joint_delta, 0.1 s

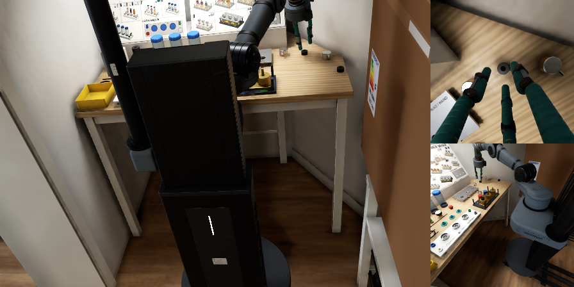R joints 43 -22 65 36 -23 76 134, 719 -324 880, 23 -11 -97, 5 -99 12, 44. Torso joints 712. Base. Camera -930 -234 1632, 78 18 -60, 11 -98 -15

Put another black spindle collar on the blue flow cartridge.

R499501503499501497500500
